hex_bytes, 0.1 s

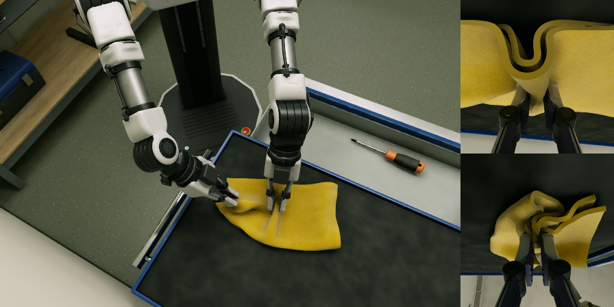R -39 760 301, 62 78 -14, 21 0 98, 7. L 66 772 292, -9 88 -47, 98 0 -18, 13. Camera 1766, -5 88 48, 100 5 0

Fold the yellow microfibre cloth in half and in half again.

7F98047EF800800800F51800800800800800800B7E
